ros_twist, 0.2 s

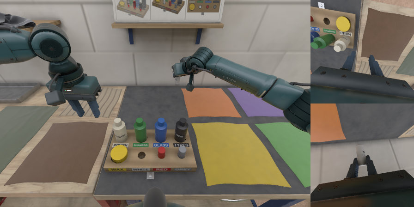R 704 -112 989, 74 20 -64, -27 96 -1, 23. L 416 206 1004, 8 -1 -100, 8 100 0, 41. Base. Head 0 39. Camera 115 0 1285, 78 0 -63, 0 -100 0

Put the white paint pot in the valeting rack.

right_twist: {linear: {x: -0.129, y: 0.070, z: 0.099}, angular: {x: 0.04, y: 0.04, z: 0.29}}
right_gripper: {position: 0.000}
left_twist: {linear: {x: 0.000, y: 0.000, z: 0.000}, angular: {x: 0.00, y: 0.00, z: 0.00}}
left_gripper: {position: 0.041}
cmd_vel: {linear: {x: 0.000, y: 0.000}, angular: {z: 0.00}}
head: {pan: 0.00, tilt: 0.00}
